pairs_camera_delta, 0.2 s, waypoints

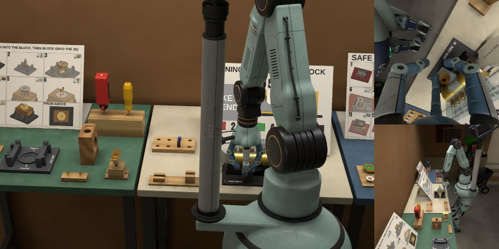R 176 131 1849, -1 90 44, 6 -44 89, 34, tips 0 -25 147, 21 13 147, -23 10 147. Base. Camera 1163, 1 -85 -53

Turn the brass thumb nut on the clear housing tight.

position x=+6 y=+2 z=-4 rotation rx=+0.9 ry=-0.2 rz=+0.0 grip=-5 thumb thumb_x=+0 thumb_y=+0 thumb_z=+0 index index_x=+0 index_y=+0 index_z=+0 middle middle_x=+10 middle_y=-2 middle_z=-4 | base forward=+0 left=+0 turn_left=+0.0
